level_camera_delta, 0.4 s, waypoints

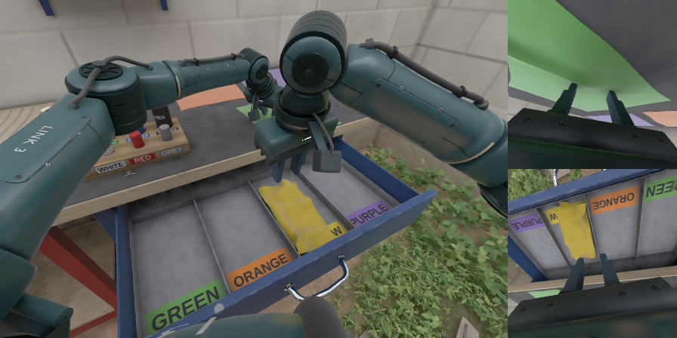R 59 260 291, -1 97 23, -89 9 -44, 29. L 63 316 625, 32 81 49, -84 0 54, 55. Base. Head 14 41. Camera 1174, 0 66 75, 100 0 0

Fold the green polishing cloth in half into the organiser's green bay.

R500499500 L469503482495499503500 B500500500
